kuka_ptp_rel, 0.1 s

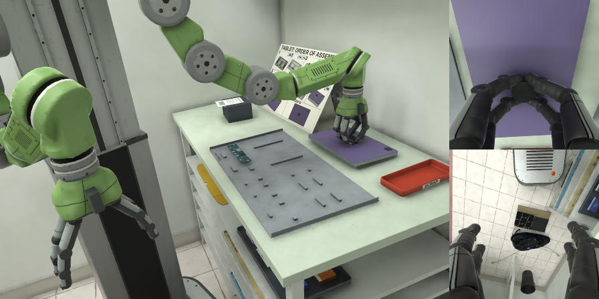R joints -11 -53 92 79 106 163 27, 361 -141 177, 0 0 -100, 0 100 0, 126, tips 18 -74 147, 18 74 147, -18 74 147, -18 -74 147. L joints 67 25 20 53 138 121 -39, 284 682 35, 0 0 -100, 34 94 0, 1, tips 20 8 144, 18 -8 144, -18 -8 144, -18 9 144. Torso joints 780. Base. Camera 829 -211 540, -73 51 -45, 62 77 -12

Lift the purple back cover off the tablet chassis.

L: PTP_REL {A1 -0.29, A2 -0.92, A3 0.57, A4 0.93, A5 -0.29, A6 0.36, A7 0.08}
L: GRIP(0.0)
